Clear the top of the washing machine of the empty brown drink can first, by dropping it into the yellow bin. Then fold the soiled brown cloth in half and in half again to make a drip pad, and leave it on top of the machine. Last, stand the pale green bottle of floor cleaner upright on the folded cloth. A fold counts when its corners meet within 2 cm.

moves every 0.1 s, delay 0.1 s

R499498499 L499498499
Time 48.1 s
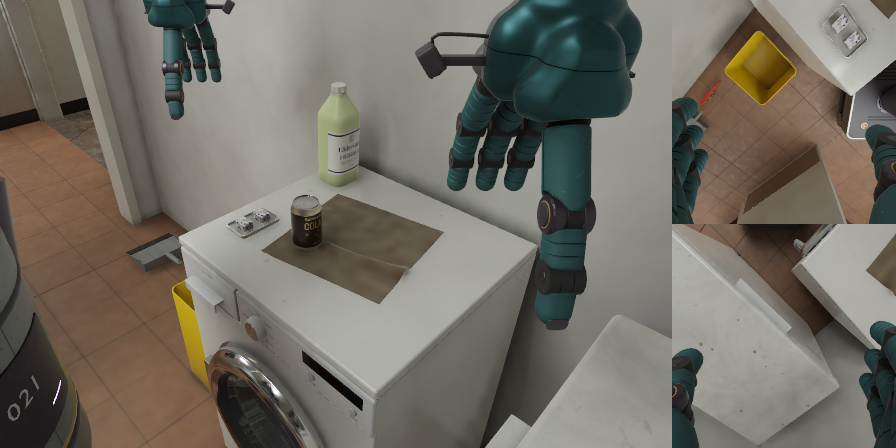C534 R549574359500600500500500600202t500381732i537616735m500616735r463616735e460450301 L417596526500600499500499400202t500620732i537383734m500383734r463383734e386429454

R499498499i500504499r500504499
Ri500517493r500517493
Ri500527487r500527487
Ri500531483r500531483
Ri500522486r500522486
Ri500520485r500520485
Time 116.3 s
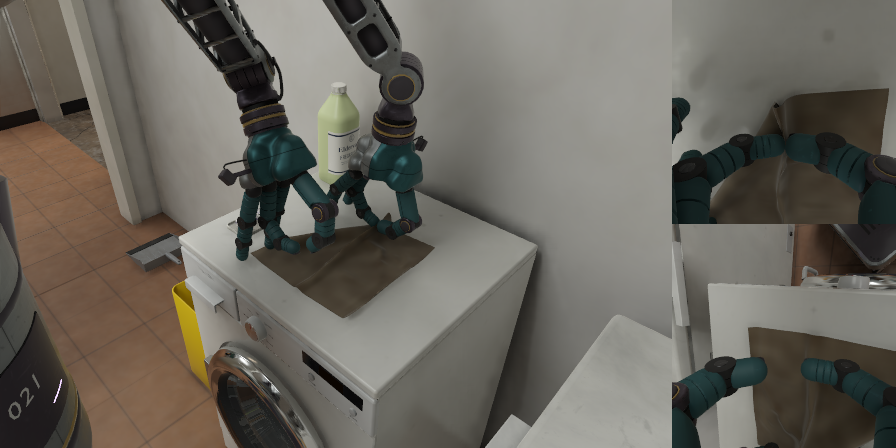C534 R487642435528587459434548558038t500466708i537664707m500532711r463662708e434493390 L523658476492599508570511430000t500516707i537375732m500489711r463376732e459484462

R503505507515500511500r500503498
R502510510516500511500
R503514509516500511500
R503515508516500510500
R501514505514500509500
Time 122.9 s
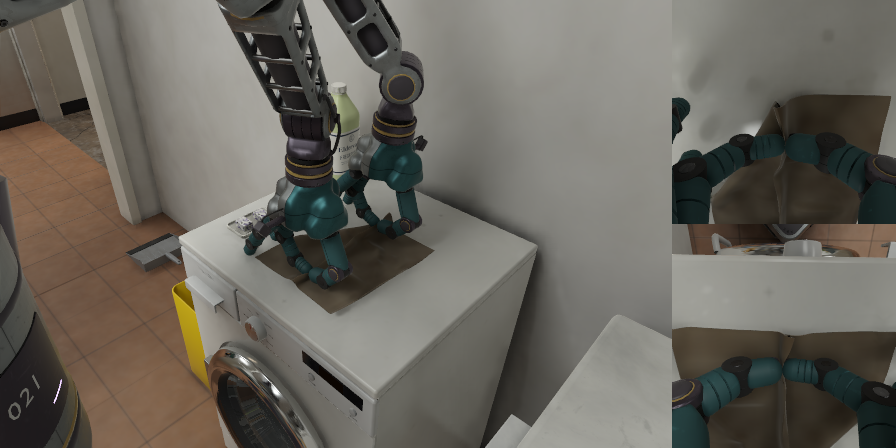C534 R489663443498600502428497570000t500483708i537650718m500510710r463651718e464498364 L523658476493599508570511430000t500516707i537375732m500489711r463376732e459484462

Ri500489507r500489507
Ri500489507r500489507
Ri500489507r500489507
hold
Ri500489507r500489507
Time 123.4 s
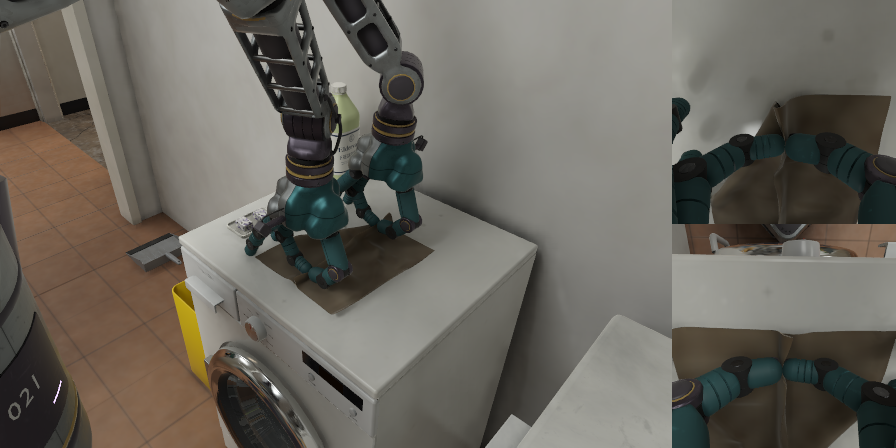C534 R489663443497600503428496570000t500483708i537646721m500510710r463646721e465498363 L523658476493599508570511430000t500516707i537375732m500489711r463376732e459484462

hold
Ri500489507r500489507
hold
Ri500489506r500489507
Ri500489506
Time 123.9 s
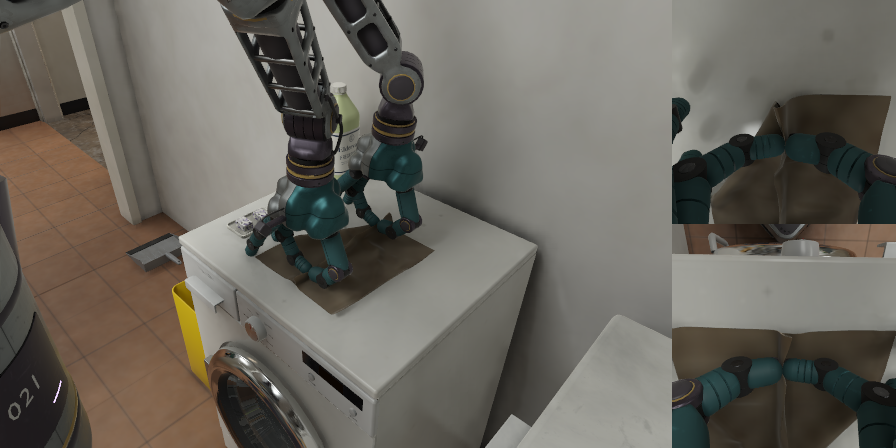C534 R489662443497600504428495570000t500483708i537644722m500510710r463644722e465498363 L523658476493599508570511430000t500516707i537375732m500489711r463376732e459484462

Ri500489506
Ri500489506
hold
Ri500489506
Ri500489506
hold
Ri500489506r500491505
hold
Ri500489506
Rr500489506
hold
Ri500489506
Rr500489506
Ri500489506
Rr500489506
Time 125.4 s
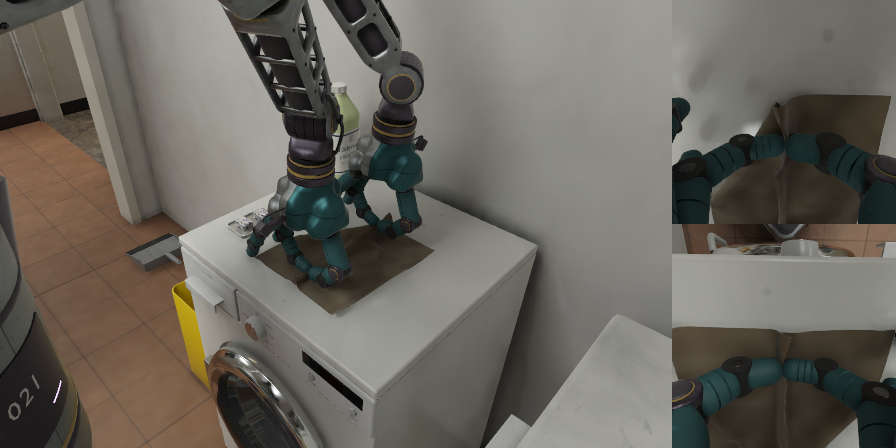C534 R489662443497600504428495570000t500483708i537640724m500510710r463641724e466498362 L523658476493599508570511430000t500516707i537375732m500489711r463376732e459484462

hold
Ri500489506r500489506
hold
hold
Rr500489506
hold
Ri500489506
hold
hold
hold
Rr500489506
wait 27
Ri500489506
hold
hold
hold
hold
R499492494493501495500t500504498m500493497 L499496501496500496500t500496498m500507496
R498480494492502493500m500494497 L500492502492501493500t500497498
R497468497i500489506r500489506 L499481503493500493500t500497499m500506497r500499500
R497462498t500503498i500494503r500493503 L501469499i500499499r500498499e482488511
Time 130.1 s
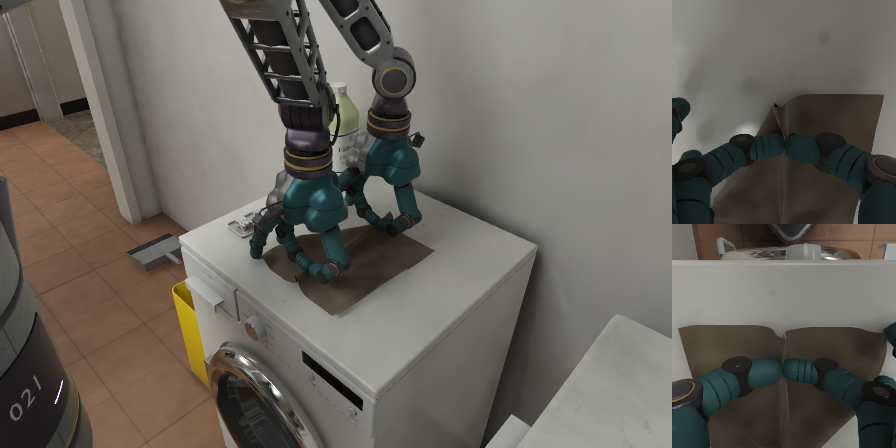C534 R489658441500600500430500571000t500483708i537630729m500510710r463631729e463494364 L524656476498600502570502429000t500516707i537375732m500489711r463376732e455483466

R504458492497500498500i500498501r500497501 L506462490499500499500i500497499r500497498
R509461487498502499500i500501499m500495498r500501499 L513463483500503501500i500496498r500496498
R513468484498507500500i500503498r500504498 L521469474500507501500i500496498m500505497r500495498
R515475482499512500500i500504498r500504498 L528476465500511501500i500496498r500496498
R517481480499514500500i500504498r500504498 L532482460500514501500i500496498r500497498e518509487
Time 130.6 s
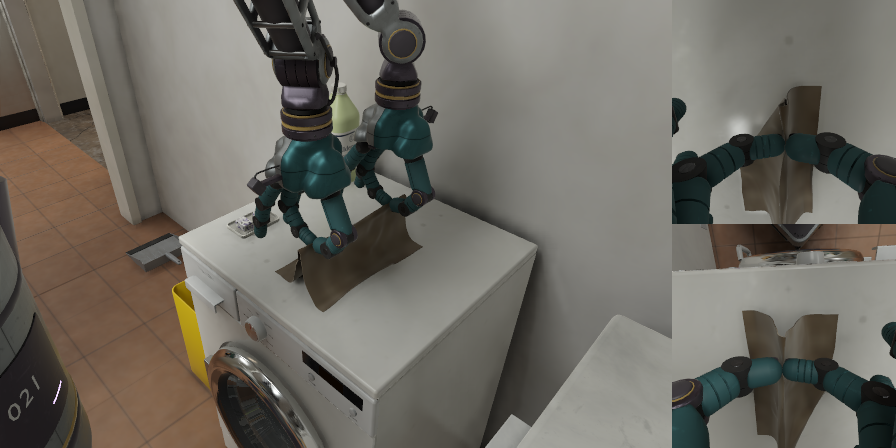C534 R492640437503600498435504575000t500483708i537629730m500510711r463629730e459480360 L530640469501600500566500425000t500516708i537371730m500489711r463370730e449474465

R518483479500515500500i500503499 L533485458500515501500t500498499r500497499
R518484480499514500500i500503499r500503499 L532485458500515500500i500497499r500497499
R518483481499514500500r500502499 L531485458500514499500i500498499r500498499
R518484482500514500500 L528485459500513499500
R518485483500513500500r500501499 L526487461500513500500i500499499e517513486
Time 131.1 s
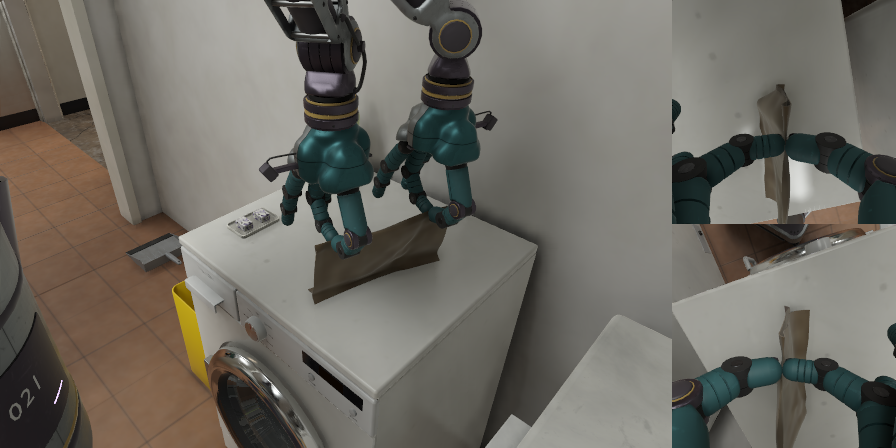C534 R502631427503600497456504590000t500483708i537634728m500510711r463633728e460474353 L547633448500600500544500410000t500516708i537367728m500489711r463367728e458476456

R515488485500511500500i500501499 L523488466500511500500
R513489488499509499500 L518490472500509499500r500499500
R510491489499507499500 L514491477499507499500
R507492492499505500500 L510493482499506499500
R504495495 L506495490
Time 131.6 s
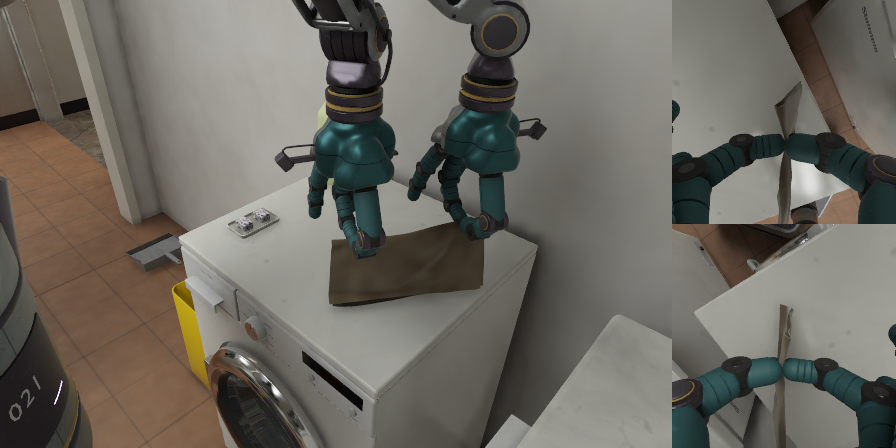C534 R510626421503600497473503596000t500483708i537634727m500510711r463634727e461470348 L558628433499600500527500404000t500516708i537366727m500489711r463365727e465480449

R501498498 L502497496500501499500
R498499499500500499500
hold
hold
R499498499
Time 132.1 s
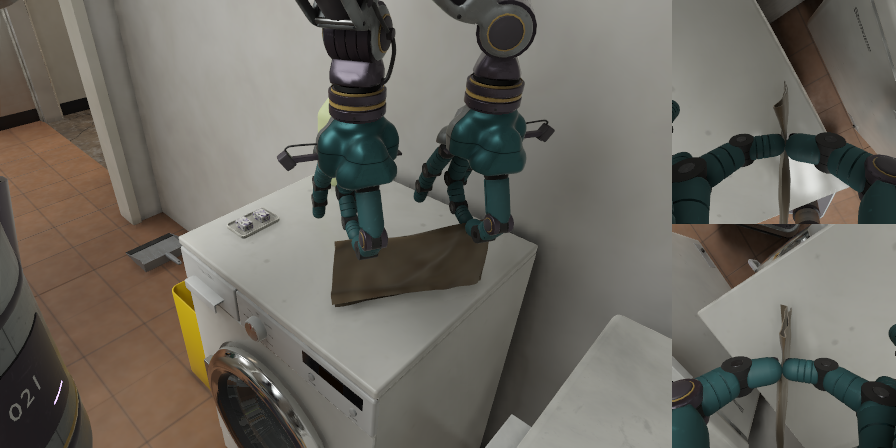C534 R511626420503600497475504597000t500483708i537635727m500510711r463634727e461470348 L559628432500600500525500403000t500516708i537366727m500489711r463365728e466480448

hold
hold
R499498499
hold
hold
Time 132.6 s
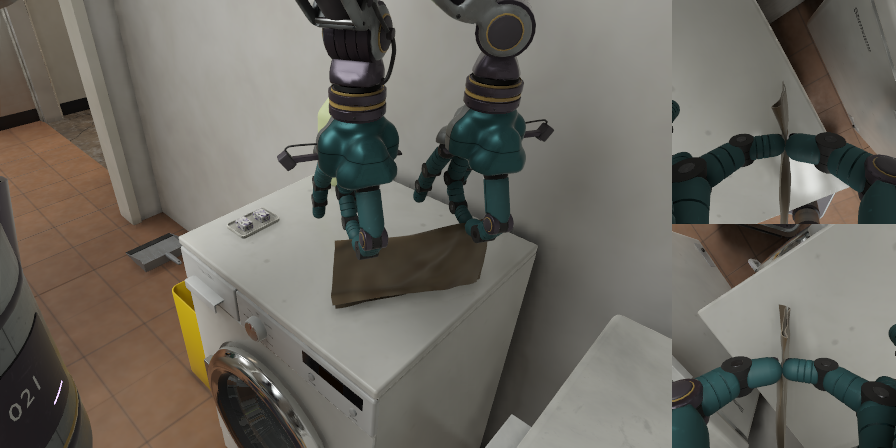C534 R511626420503600497474504597000t500483708i537635727m500510711r463634727e461470348 L559628432500600500526500403000t500516708i537366727m500489711r463365728e466480448

hold
hold
hold
hold
hold
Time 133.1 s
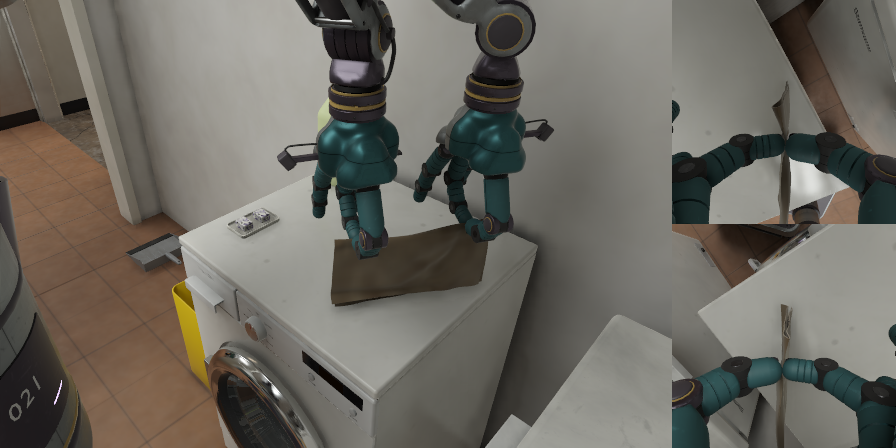C534 R511626420503600497474504597000t500483708i537635727m500510711r463634727e461470348 L559628432500600500526500403000t500516708i537366727m500489711r463365728e466480448

hold
hold
hold
hold
hold
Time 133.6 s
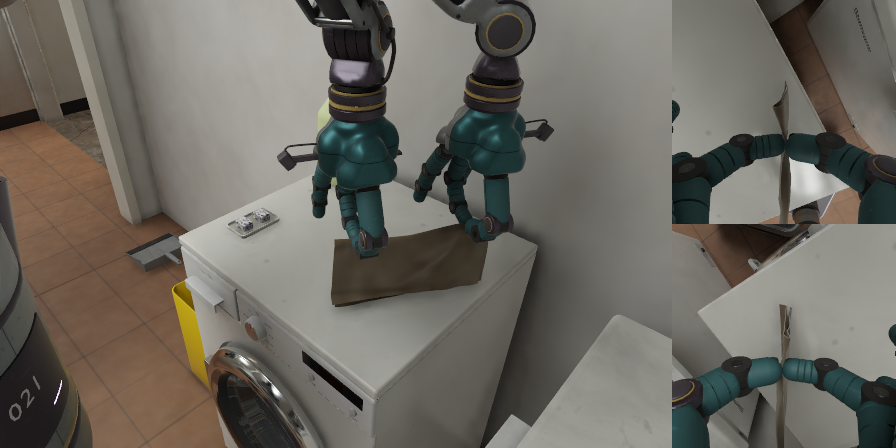C534 R511626420503600497474504597000t500483708i537635727m500510711r463634727e461470348 L559628432500600500526500403000t500516708i537366727m500489711r463365728e466480448

hold
hold
hold
hold
hold
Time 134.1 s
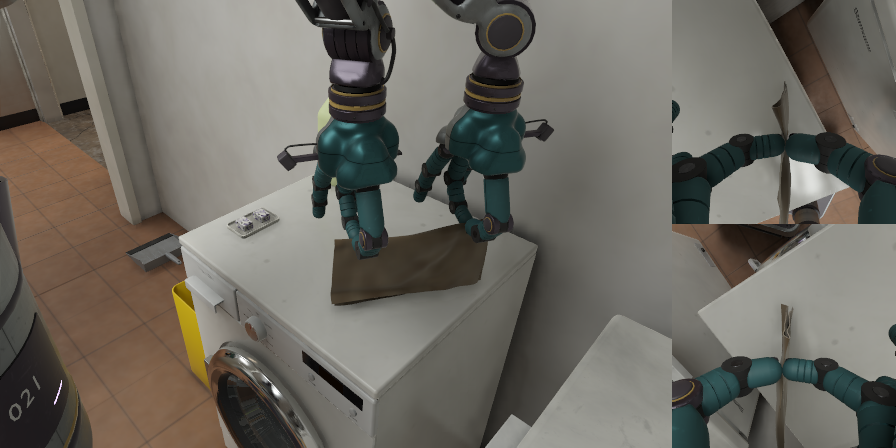C534 R511626420503600497474504597000t500483708i537635727m500510711r463634727e461470348 L559628432500600500526500403000t500516708i537366727m500489711r463365728e466480448

hold
hold
hold
hold
hold
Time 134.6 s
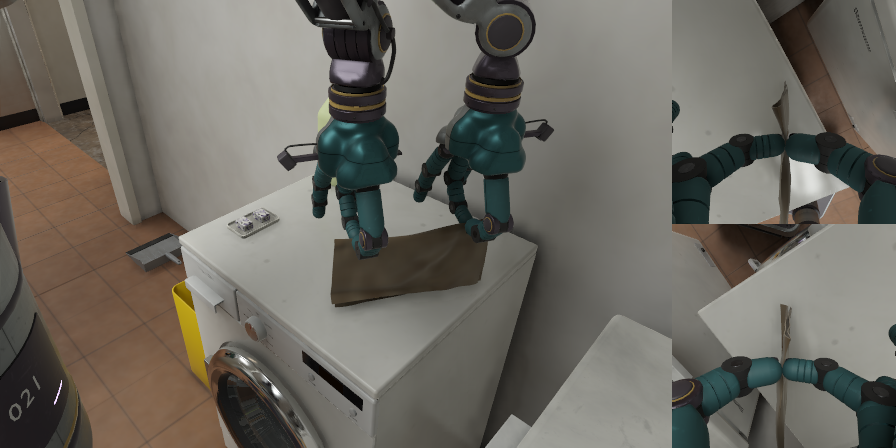C534 R511626420503600497474504597000t500483708i537635727m500510711r463634727e461470348 L559628432500600500526500403000t500516708i537366727m500489711r463365728e466480448

hold
hold
hold
hold
hold
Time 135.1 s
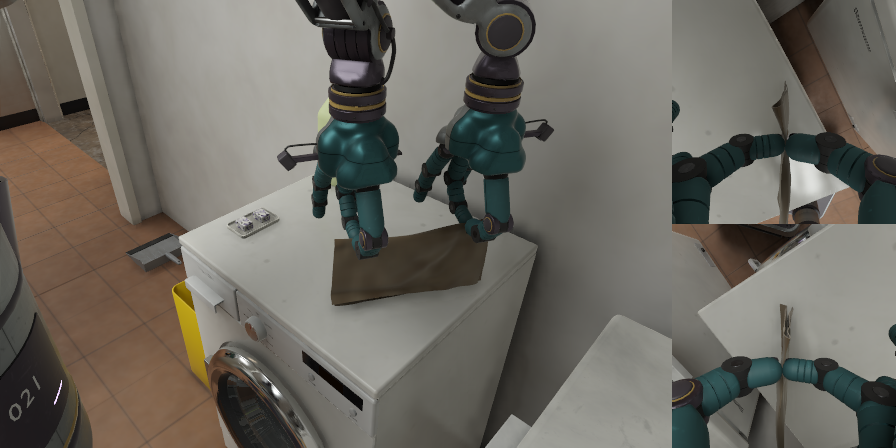C534 R511626420503600497474504597000t500483708i537635727m500510711r463634727e461470348 L559628432500600500526500403000t500516708i537366727m500489711r463365728e466480448

hold
hold
Rt500503499
hold
hold
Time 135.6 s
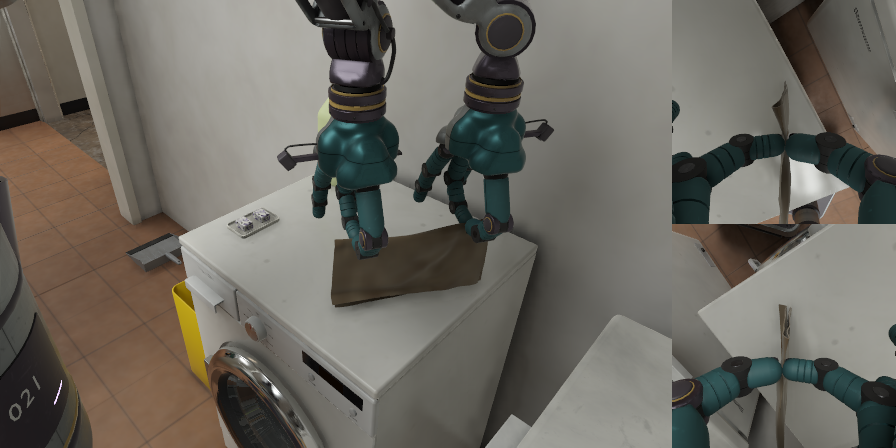C534 R511626420503600497474504597000t500483708i537635727m500510711r463634727e461470348 L559628432500600500526500403000t500516708i537366727m500489711r463365728e466480448

hold
hold
hold
hold
hold
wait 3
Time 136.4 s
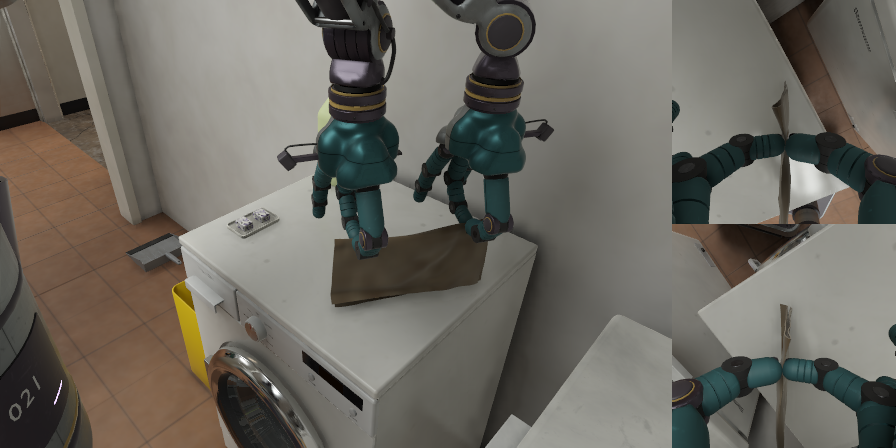C534 R511626420503600497474504597000t500483708i537635727m500510711r463634727e461470348 L559628432500600500526500403000t500516708i537366727m500489711r463365728e466480448

hold
hold
hold
hold
hold
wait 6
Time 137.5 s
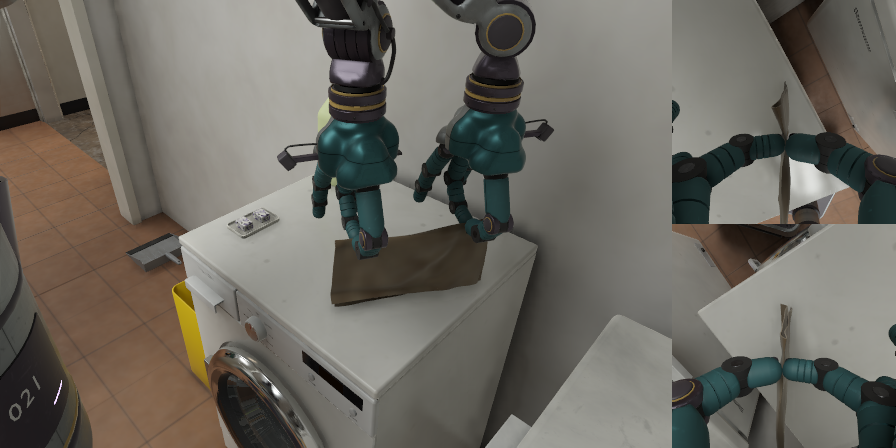C534 R511626420503600497474504597000t500483708i537635727m500510711r463634727e461470348 L559628432500600500526500403000t500516708i537366727m500489711r463365728e466480448

hold
hold
hold
hold
hold
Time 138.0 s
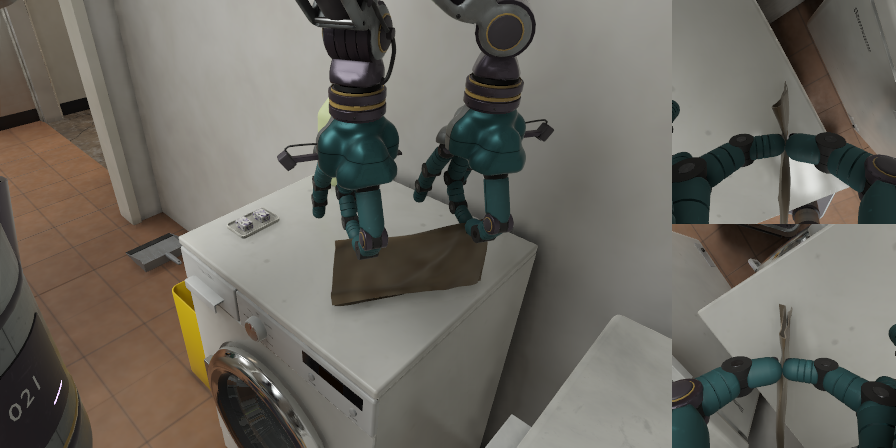C534 R511626420503600497474504597000t500483708i537635727m500510711r463634727e461470348 L559628432500600500526500403000t500516708i537366727m500489711r463365728e466480448

hold
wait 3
R498502502502500502500 L498499502
R498506506503500503500 L497500506
R498508506 L497500508
R497508506502500501500 L497500506
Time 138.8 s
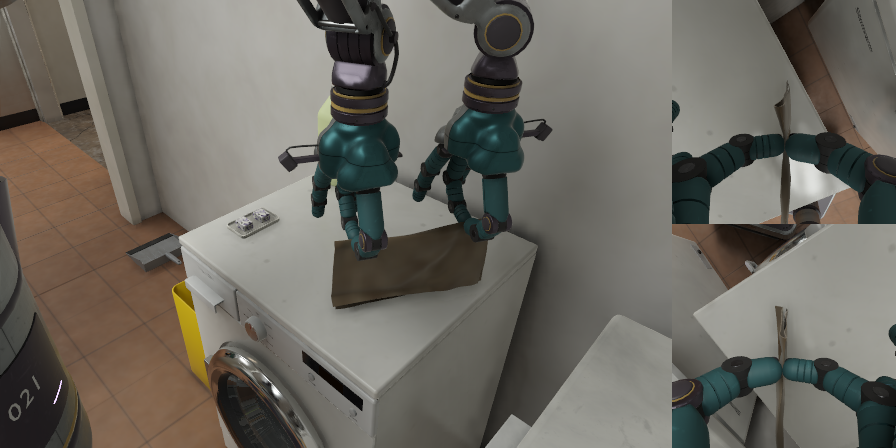C534 R510627421501600499474501597000t500483708i537635727m500510711r463634727e462472347 L559628433500600500526500403000t500516708i537366727m500489711r463365728e466480449

R497507503 L497500503
R498505499 L498500500
R499502498
R499499498500500500500
hold
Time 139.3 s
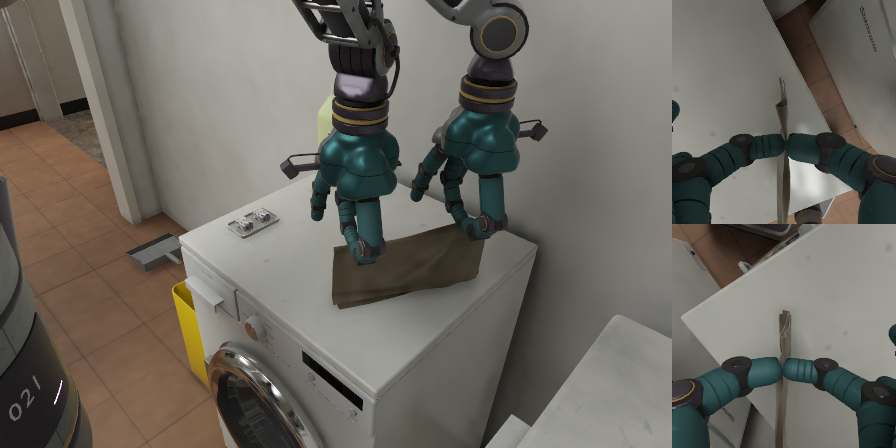C534 R510631423500600500474500597000t500483708i537635727m500510711r463634727e464475348 L558629435500600500526500403000t500516708i537366727m500489711r463365728e465481449

hold
hold
hold
hold
hold
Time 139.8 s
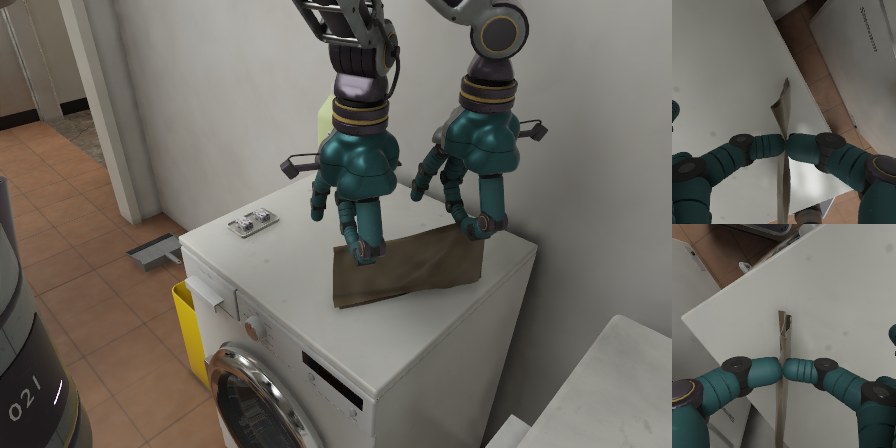C534 R510631423499600500474500597000t500483708i537635727m500510711r463634727e464475348 L558629435500600500526500403000t500516708i537366727m500489711r463365728e465481449

hold
hold
hold
hold
hold
hold
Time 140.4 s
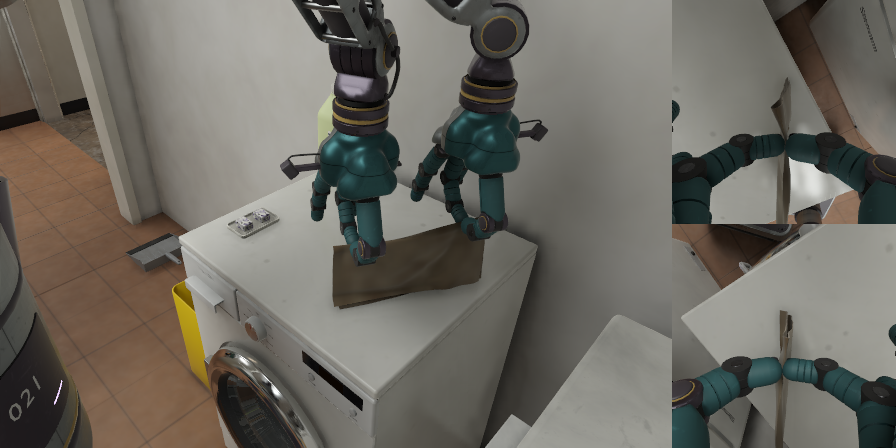C534 R510631423499600500474500597000t500483708i537635727m500510711r463634727e464475348 L558629435500600500526500403000t500516708i537366727m500489711r463365728e465481449

hold
hold
hold
hold
hold
hold
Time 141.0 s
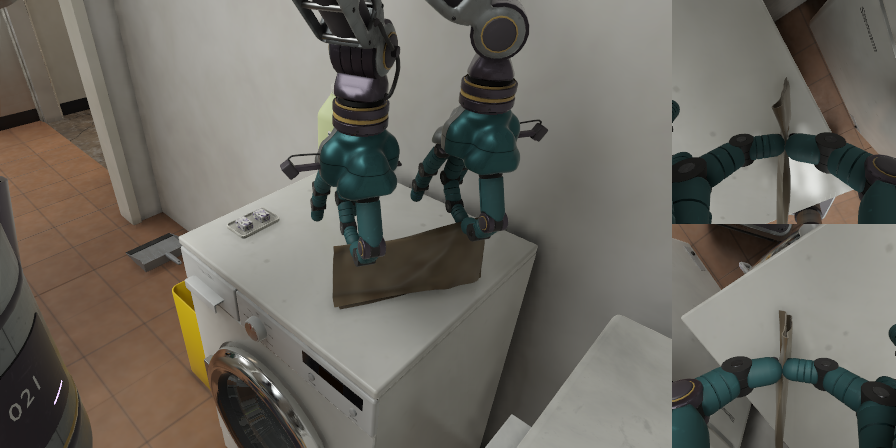C534 R510631423499600500474500597000t500483708i537635727m500510711r463634727e464475348 L558629435500600500526500403000t500516708i537366727m500489711r463365728e465481449

hold
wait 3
R501502500 L502504500
R504505502500500499500 L504509502
R504508507 L503512508
R503508513 L501512515501499499500
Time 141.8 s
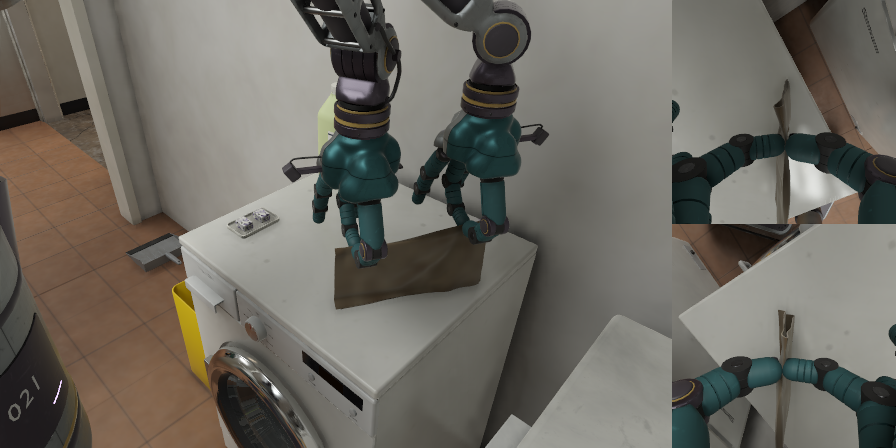C534 R511633424500600500474500597000t500483708i537635727m500510711r463634727e464477349 L560632436500600500525500403000t500516708i537366727m500489711r463365728e467483449

R499510516501500500500 L499512520e503516509
R498511518502500500500 L498514520502500500500e504519508
R497515519503500500500 L497518520503500500500
R496518520504500500500 L496521519503500500500
R494522520504500500500 L494523521503500500500
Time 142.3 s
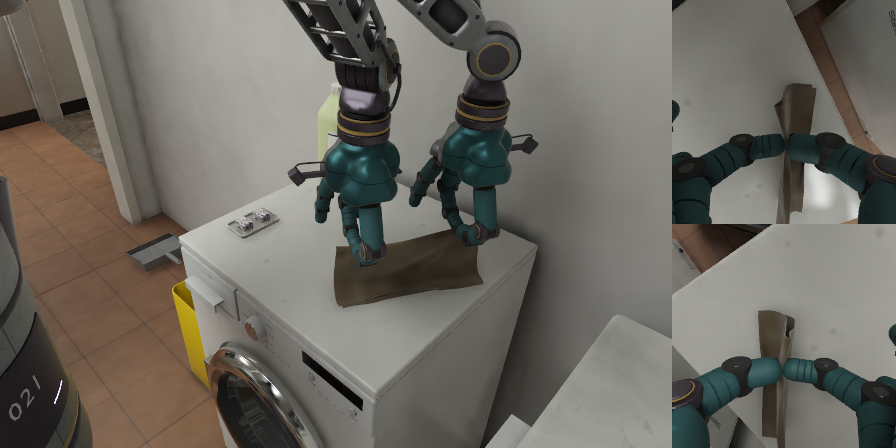C534 R511641433498600501475498597000t500483708i537635727m500510711r463634727e465485354 L560641447499600503526503404000t500516708i537366727m500489711r463365728e468489452

R493523522504500499500 L493524522504500500500
R492523522505500500500 L493523523504500500500
R493521522505500500500 L493521521504500500500
R494519519505500500500 L493519520504500500500
R494516518 L494516517503500500500
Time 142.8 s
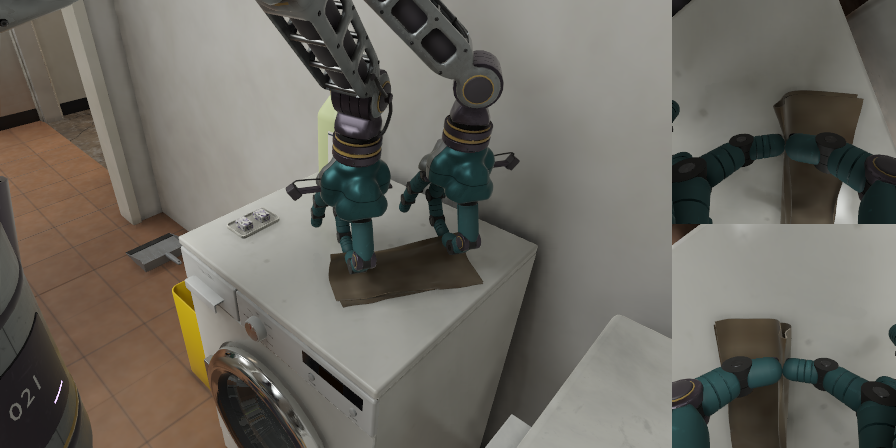C534 R508653445497600507475492596000t500483708i537635727m500510711r463634727e467497360 L556654459498600508526508404000t500516708i537366727m500489711r463365728e470497454

R495512514 L495511514
R495507511 L496506511e501513505
R497502505502500499500 L497502507e501510504
Le502508501
hold
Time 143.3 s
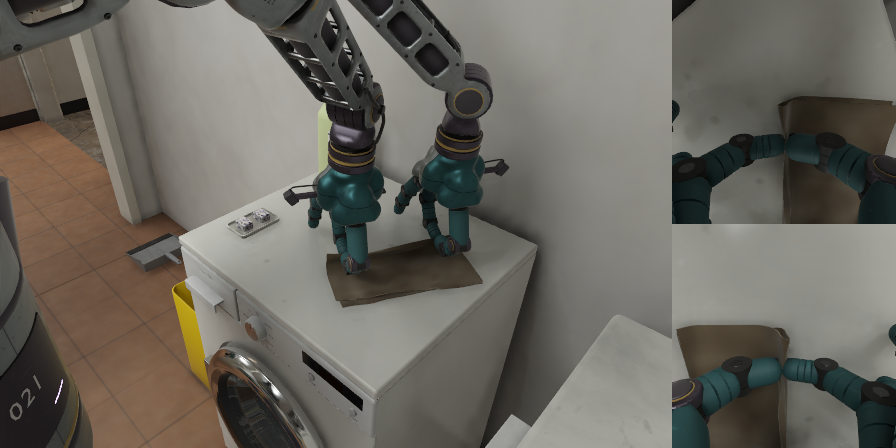C534 R507658451497600509475490596000t500483708i537635727m500510711r463634727e466504365 L555660465497600509526510404000t500516708i537366727m500489711r463365728e470501456

L499497498501500500500
L499497499
hold
hold
hold
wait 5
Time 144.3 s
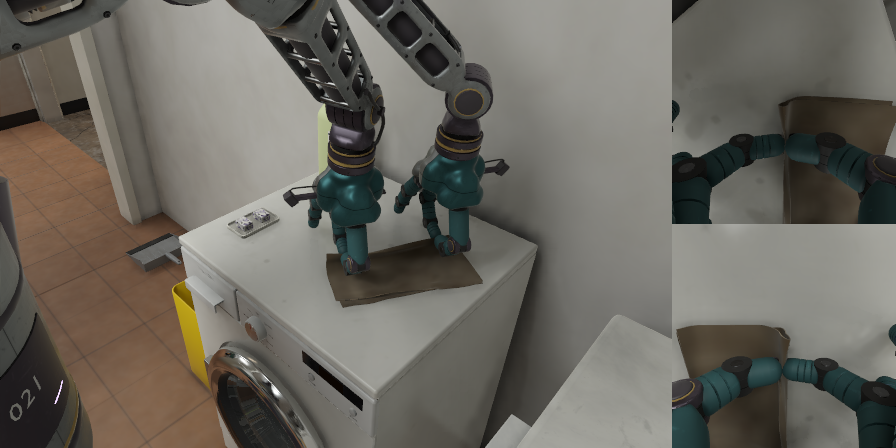C534 R507658451498599510475490596000t500483708i537635727m500510711r463634727e466503364 L555659465497599510526510404000t500516708i537366727m500489711r463365728e470501455

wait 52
Ri500501500m500496497r500502499 Li500498499r500499499
Rt500499499i500510494m500501499r500511494 Lt500501499i500489494m500500498r500490494
Rt500494499i500520487m500508499r500519488 Lt500506500i500477485m500492499r500479486
Rt500492500i500521486m500512500r500521486 Lt500509500i500475483m500489499r500479486
Ri500517487r500518486 Li500482486m500490501r500481485
Ri500511491r500512490
Rt500498500 Lm500498500
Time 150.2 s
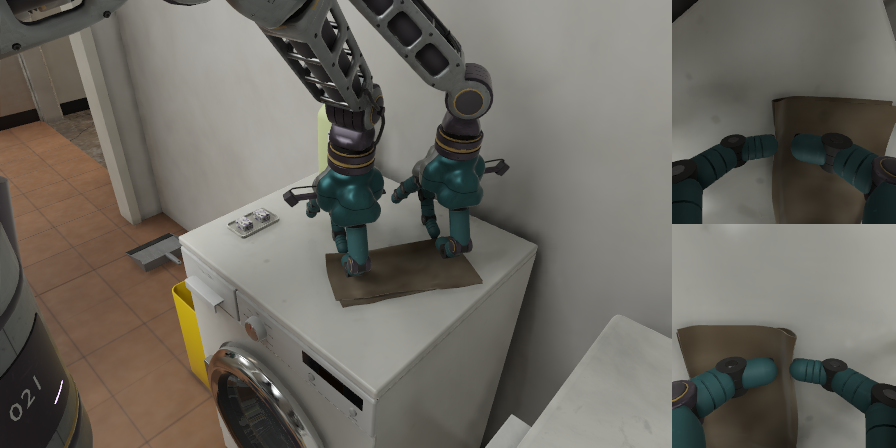C534 R507658451498599510475489596016t500476708i537658712m500521710r463658712e466503364 L555659465497599510526511404016t500524707i537339710m500479710r463342712e470501455

hold
R498497501t500497500m500503500 L498497501t500503501m500497500
R497493506500499500500t500492500m500508500 L497493505t500508501m500492500
R496488510 L496487510501500500500
R496480511 L496479511t500505500
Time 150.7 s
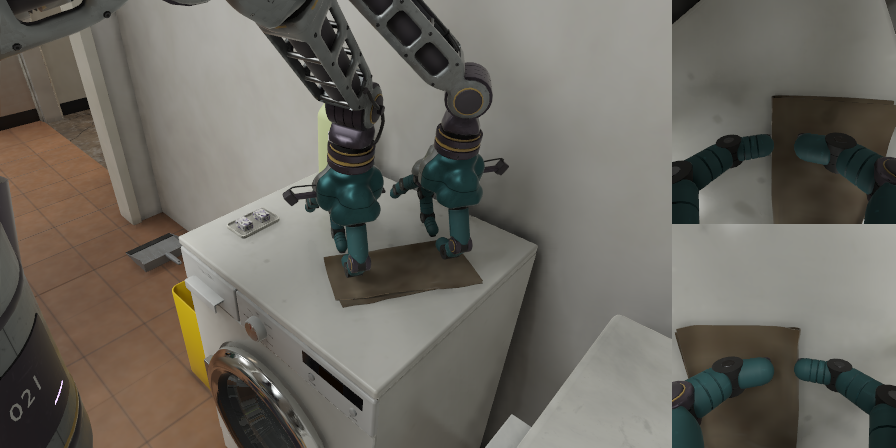C534 R506658452497599510474489596025t500472708i537664707m500526711r463664707e466503364 L554659466497599510526511404025t500528708i537336707m500475711r463336707e470500456

R497476507500499500500 L496475508500499500500
R500477498500495499500 L497477505499495501500e496498505
R503481489500490499500 L497482503499490501500e499503504
R506485483500485499500 L496485504499486502500
R510486480500482499500 L494487505498483501500
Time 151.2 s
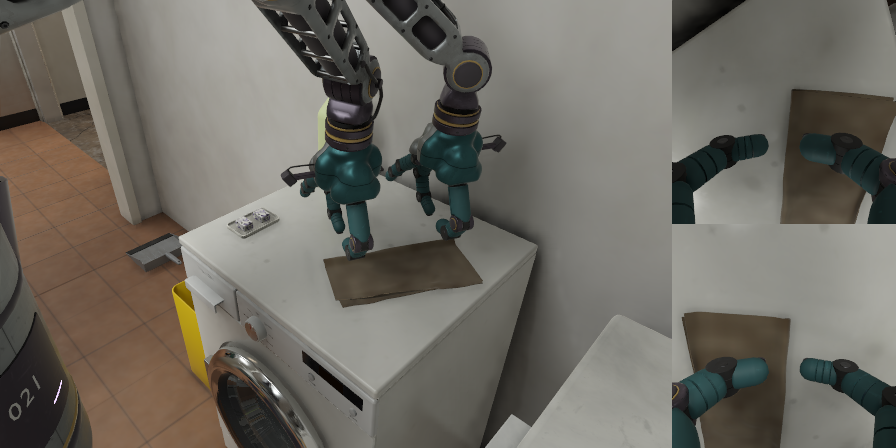C534 R506648454498600510467490594035t500467707i537664707m500530711r463664706e465498363 L553649470497599510532510406035t500533708i537336707m500470711r463336706e466494458

R511491479500481499500 L493490505498483501500
R511496480500482498500 L490496505498483501500
R511499481499482498500 L489499503498483501500
R513499482499482498500 L489499503498483500500
R514498484500482498500 L489497501498483500500
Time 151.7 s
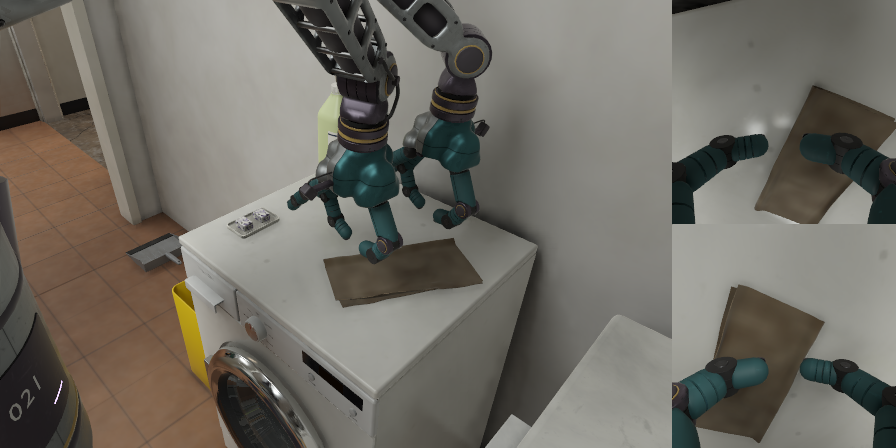C534 R512645444498600509437492577035t500467707i537664707m500530711r463664706e470495354 L549646473492600505560508421035t500533708i537336707m500470711r463336706e465493459

R514498485501482498500 L487498499498483500500e497504507
R514498486501482498500 L487498498498483500500
R515498488501482498500 L487498497498483500500
R515498490501482498500 L487497496497483500500
R515499490501482498500 L487498494497484500500
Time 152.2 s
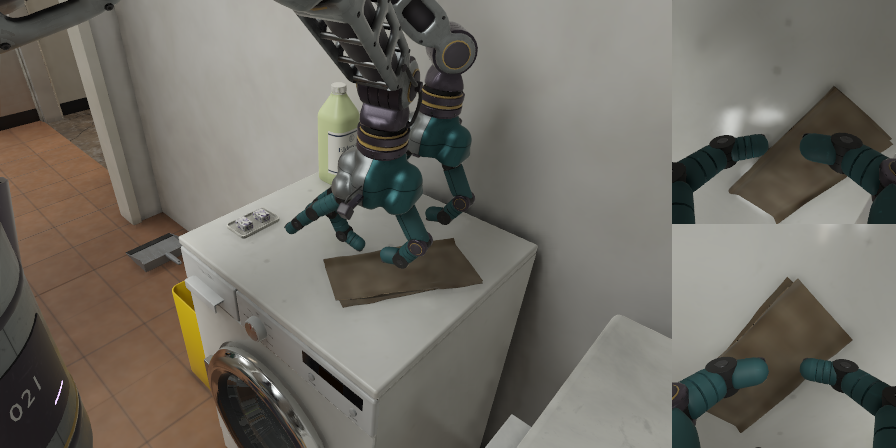C534 R520645437499600509414494550035t500467707i537664707m500530711r463664706e475498346 L544646472492600499582506444035t500533708i537336707m500470711r463336706e462490461

R515499491501483498500 L487498493498484500500
R515498492501483498500 L487497492498483499500
R514498494502482498500 L487497490498483499500
R514498495502482497500 L487498490498483499500
R512498496502482498500 L489498488497484499500
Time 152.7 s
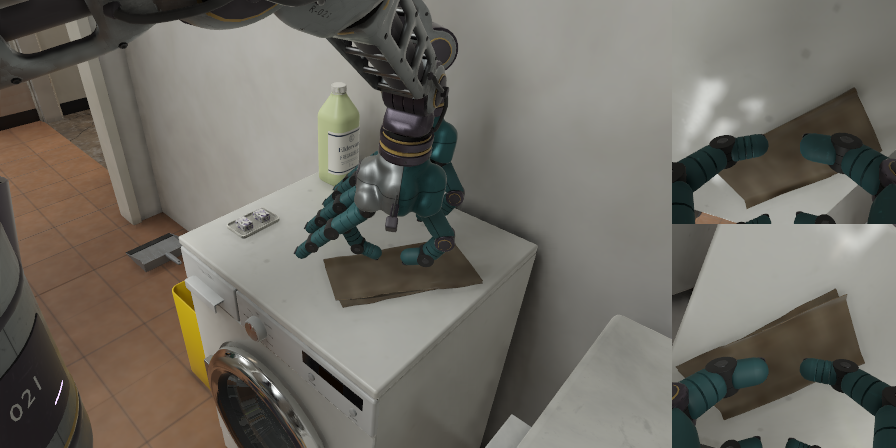C534 R529645433498600510402496518035t500467707i537664707m500530711r463664706e480503340 L537646469495600493596503472035t500533708i537336707m500470711r463336706e458484462

R512499497502482498500 L489498488498484499500e501493494
R512499499503482498500 L490497487498483499500e504490488
R511498498503483498500 L492497484498484499500e506490484
R509498499502485498500 L493498486498486499500e507492484
R506498500502487499500 L494497487499488499500e507494485
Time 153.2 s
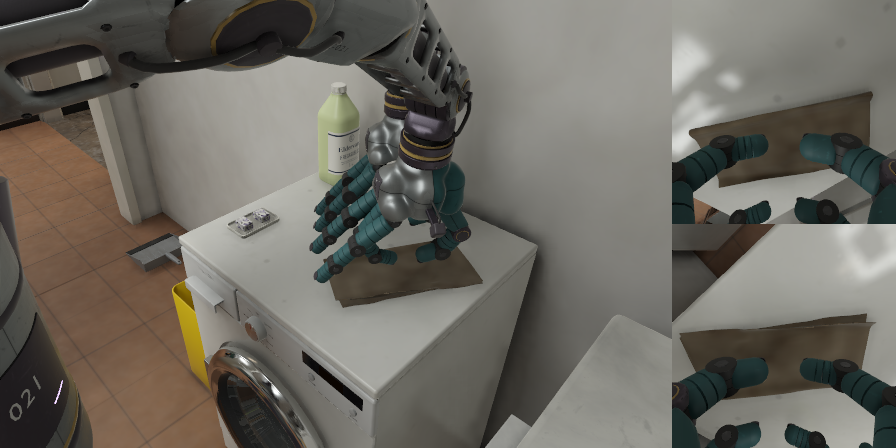C534 R535645432497599512401499484035t500467707i537664707m500530711r463664706e483510337 L533646462501599488600500504035t500533708i537336707m500470711r463336706e457477458

R504498501502490499500 L495498491499491500500e507497488
R504498499501493499500 L497498493500494500500
R500499500501497499500 L498498496
hold
hold
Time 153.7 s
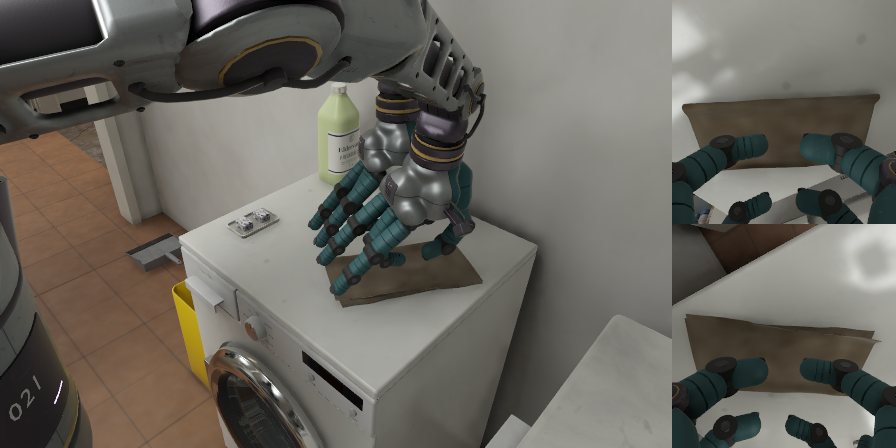C534 R538645433496599513406500467035t500467707i537664707m500530711r463664706e484514336 L531646458504599488598498519035t500533708i537336707m500470711r463336706e458472452

L499497499500500500500
hold
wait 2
L499497498
hold
hold
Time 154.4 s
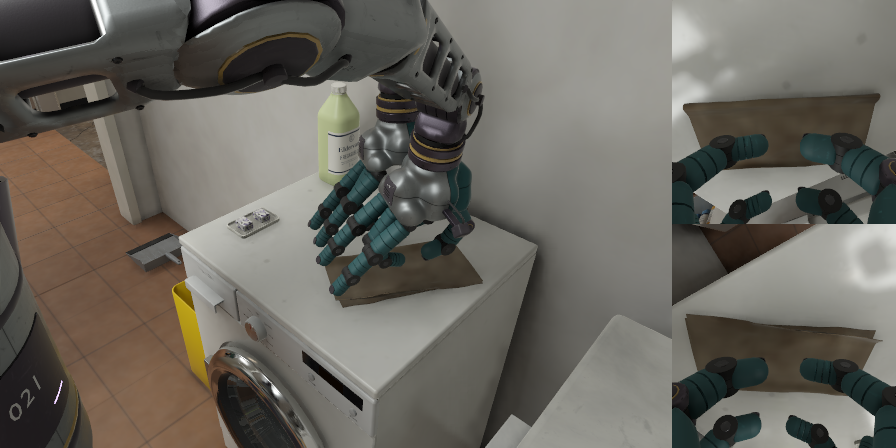C534 R538645433496599514406501467035t500467707i537664707m500530711r463664706e484513336 L531646458504599488598499519035t500533708i537336707m500470711r463336706e458472452

hold
R500502499 L499503500
R502517500500501500500 L500518500
R504531501 L500532501499501500500
R505537501500501500500 L500538501
R504532501500501499500 L500533501
